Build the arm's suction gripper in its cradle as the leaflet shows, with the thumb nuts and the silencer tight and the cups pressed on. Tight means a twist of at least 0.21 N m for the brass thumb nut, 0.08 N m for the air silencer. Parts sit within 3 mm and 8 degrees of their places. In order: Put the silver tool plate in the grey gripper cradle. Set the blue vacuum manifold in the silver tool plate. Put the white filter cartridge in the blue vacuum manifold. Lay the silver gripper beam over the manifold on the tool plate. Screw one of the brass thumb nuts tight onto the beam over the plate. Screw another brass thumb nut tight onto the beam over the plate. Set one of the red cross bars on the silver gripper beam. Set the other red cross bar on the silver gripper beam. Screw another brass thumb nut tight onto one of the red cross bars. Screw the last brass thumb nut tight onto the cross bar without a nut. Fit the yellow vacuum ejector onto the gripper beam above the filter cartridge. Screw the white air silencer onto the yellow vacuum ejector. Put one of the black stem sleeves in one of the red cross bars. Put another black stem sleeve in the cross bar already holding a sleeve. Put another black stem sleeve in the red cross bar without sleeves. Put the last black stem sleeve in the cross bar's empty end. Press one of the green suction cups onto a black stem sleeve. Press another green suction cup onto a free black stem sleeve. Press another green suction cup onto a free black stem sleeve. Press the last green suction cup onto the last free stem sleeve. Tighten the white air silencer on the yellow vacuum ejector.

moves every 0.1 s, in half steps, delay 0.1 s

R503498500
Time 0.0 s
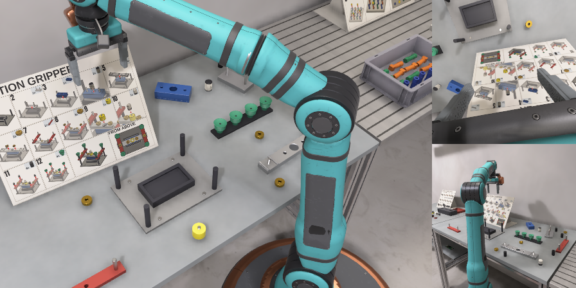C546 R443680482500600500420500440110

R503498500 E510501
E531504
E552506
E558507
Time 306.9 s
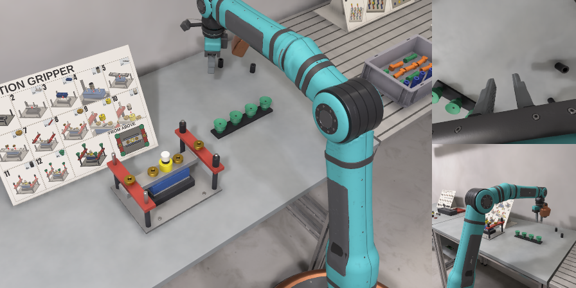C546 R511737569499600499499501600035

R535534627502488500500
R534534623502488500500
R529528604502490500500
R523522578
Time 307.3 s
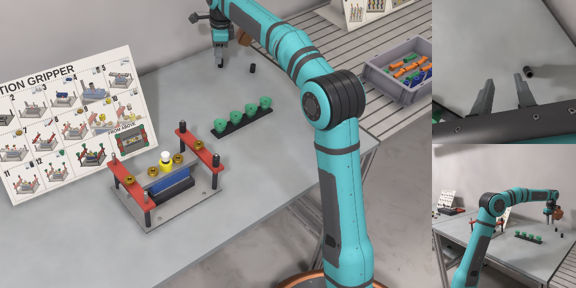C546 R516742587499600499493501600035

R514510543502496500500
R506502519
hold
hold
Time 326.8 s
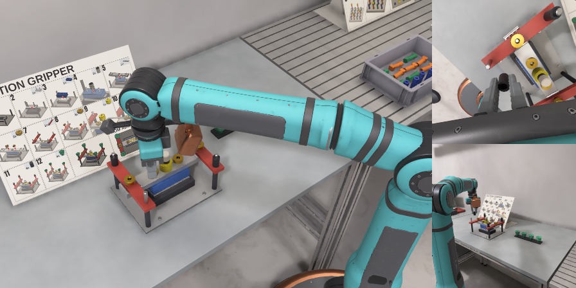C546 R472715433501600500478500598018

hold
R497500493500500502500
hold
hold
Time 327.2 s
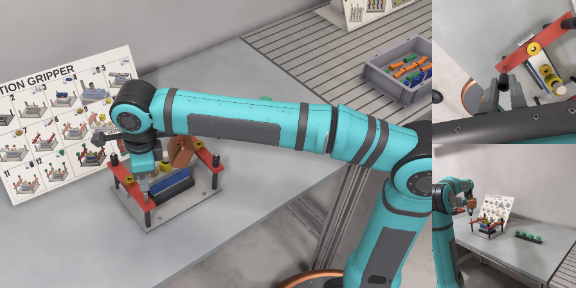C546 R470716429501600500478501598018

hold
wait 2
R506498501
hold
hold
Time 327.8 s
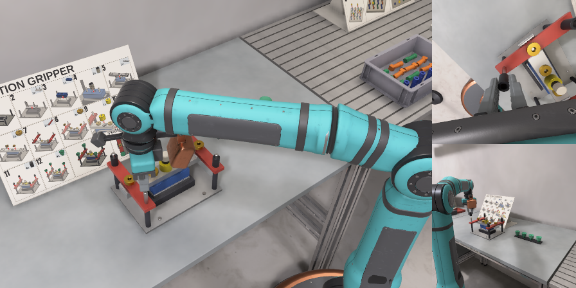C546 R471716429500600500478500598018

hold
hold
R504506499
R504514499
R504520499
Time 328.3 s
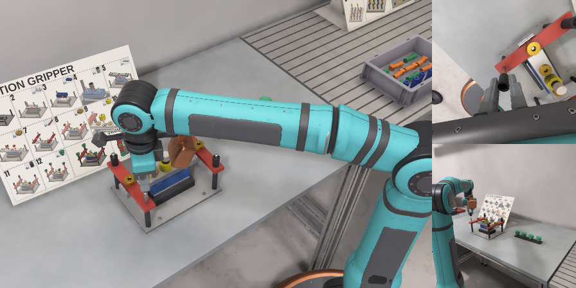C546 R471718429500600500478500598018

R504524501
R502530500
R502538500
R502546498
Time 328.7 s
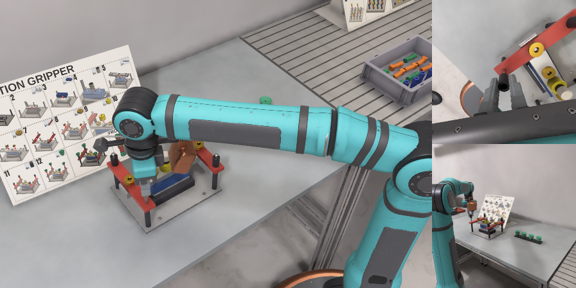C546 R471723429500600500478500598018

R504544499
R504534499
R504522501
R502512500
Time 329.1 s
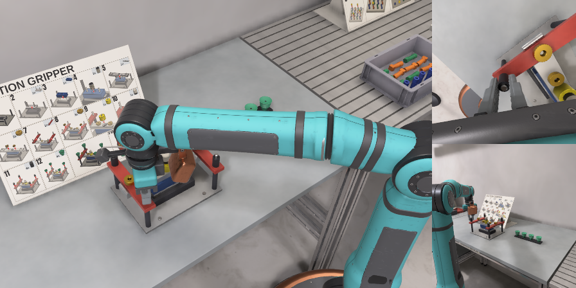C546 R471729429500600500478500598018

hold
hold
R502502500500500500511
hold
hold
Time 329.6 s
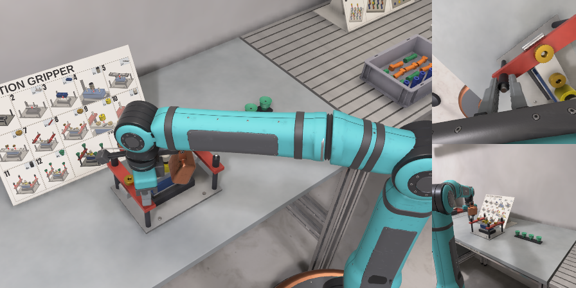C546 R471730429500600500478500598029

hold
hold
hold
R504472501
R507448506
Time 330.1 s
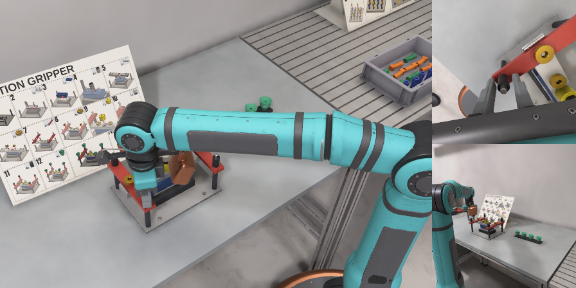C546 R471730429500600500478500598029

R520430529
R534430557
R548448587
R559470605
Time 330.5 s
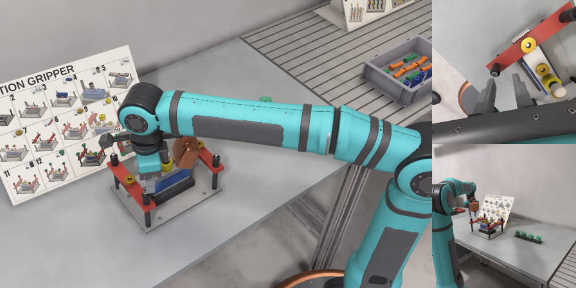C546 R474720434500600499478501598029

R565488615
R568496618
R568498620
R568498620
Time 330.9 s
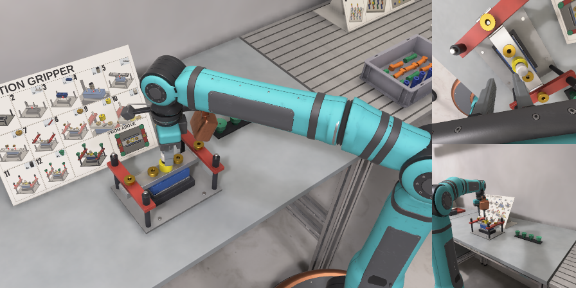C546 R484718453500600499478501598029

R567498622
R568500620
R568508620
R566520617502502498500
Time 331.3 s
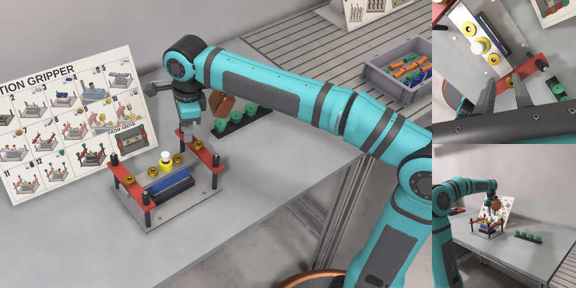C546 R496718476500600499478501598029

R563540612
R561558606502502498524
R558568603
R558572601
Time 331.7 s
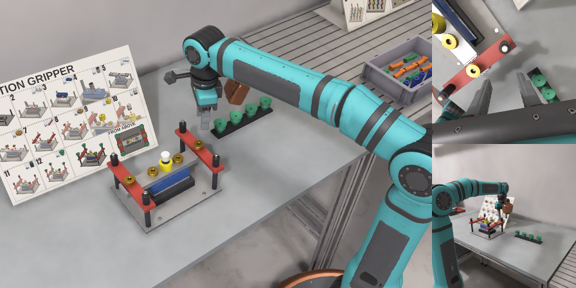C546 R505725492500600499479501598053

R556572602
R555572598
R546562583
R536546563
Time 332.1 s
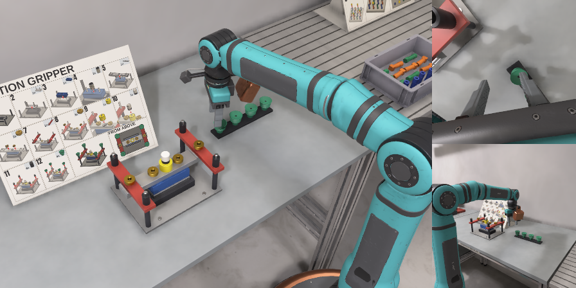C546 R514738510500600499479501598053

R523528536
R513512517
R505502503502500500500
hold
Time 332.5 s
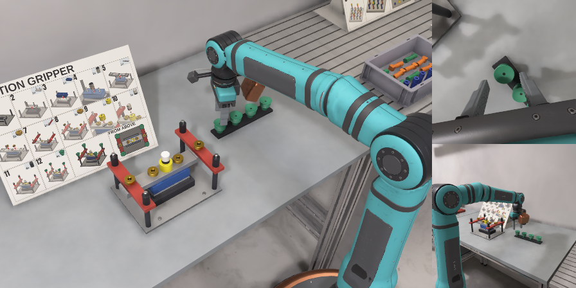C546 R517742515500600499479501598053

hold
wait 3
R498498498
hold
hold
